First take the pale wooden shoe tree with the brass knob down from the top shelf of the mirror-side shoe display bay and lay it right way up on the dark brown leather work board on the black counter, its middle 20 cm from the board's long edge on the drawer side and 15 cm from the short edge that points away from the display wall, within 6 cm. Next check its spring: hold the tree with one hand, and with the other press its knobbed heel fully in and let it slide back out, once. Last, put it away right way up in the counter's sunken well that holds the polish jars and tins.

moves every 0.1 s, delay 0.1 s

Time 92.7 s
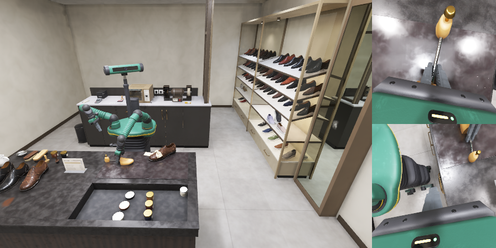C526 R279721672534594499497500400000e217683736 L335771610470595504512499599013e380674675

L504472503
L504468505
L504466505
L505467506500499500500
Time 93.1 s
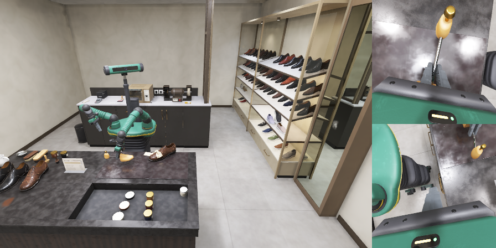C526 R279721672534594499497500400000e217683736 L336761611470595504512500599013e381670678

L508467507500498500500
L511468508
L514468508500499500500
L516470509500498500500
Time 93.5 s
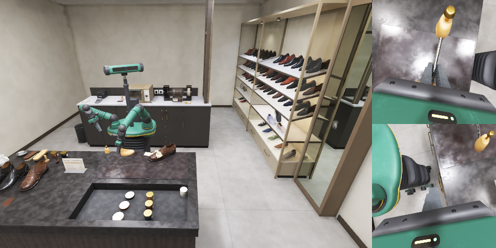C526 R279721672534594499497500400000e217683736 L339747614470595503509500600013e383663684

L518471510
L521471511501499499500
L523471513501498499500
L526473514500498500500
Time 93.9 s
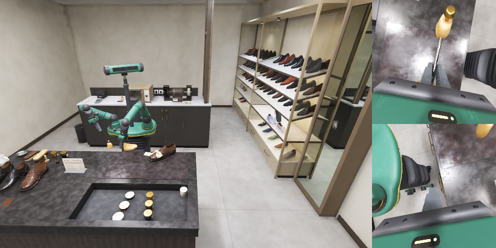C526 R279721672534594499497500400000e217683736 L347735617470595502507500600013e386657690

L527475515500498500500
L526478515
L523482513
L519486510500499500500
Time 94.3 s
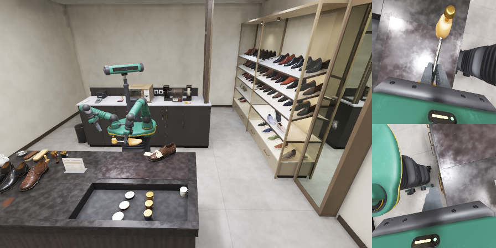C526 R279721672534594499497500400000e217683736 L358726623470595501504500600013e389651699

L514490507
L507494505
hold
hold
